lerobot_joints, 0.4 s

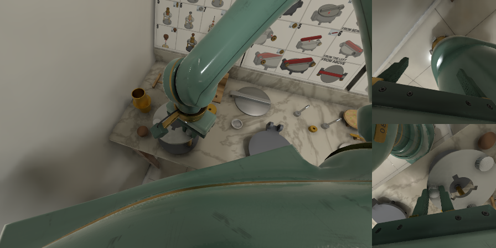R joints 119 17 -119 135 110 -72 4, 284 -71 965, 1 -2 -100, 78 62 -1, 24. L joints -14 14 -27 63 15 -45 39, 119 235 468, 0 0 -100, 0 -100 0, 110. Torso joints 336. Base. Head -15 64. Camera 127 -16 1351, 42 -11 -90, -26 -97 0
{"right_j1.pos": 119.2, "right_j2.pos": 16.6, "right_j3.pos": -118.9, "right_j4.pos": 135.2, "right_j5.pos": 110.4, "right_j6.pos": -71.6, "right_j7.pos": 4.3, "right_grip.pos": 22, "left_j1.pos": -13.8, "left_j2.pos": 14.1, "left_j3.pos": -27.2, "left_j4.pos": 63.2, "left_j5.pos": 15.4, "left_j6.pos": -44.7, "left_j7.pos": 39.0, "left_grip.pos": 100, "t1.pos": 335.9, "forward.pos": 0.0, "left.pos": 0.0, "turn_left.pos": 0.0, "pan.pos": -14.9, "tilt.pos": 63.9}

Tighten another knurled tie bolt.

{"right_j1.pos": 123.7, "right_j2.pos": 14.4, "right_j3.pos": -122.6, "right_j4.pos": 134.9, "right_j5.pos": 111.1, "right_j6.pos": -64.8, "right_j7.pos": 38.5, "right_grip.pos": 17, "left_j1.pos": -13.8, "left_j2.pos": 14.1, "left_j3.pos": -27.2, "left_j4.pos": 63.2, "left_j5.pos": 15.4, "left_j6.pos": -44.7, "left_j7.pos": 39.0, "left_grip.pos": 100, "t1.pos": 335.9, "forward.pos": 0.2, "left.pos": 0.0, "turn_left.pos": 0.0, "pan.pos": -14.9, "tilt.pos": 63.8}
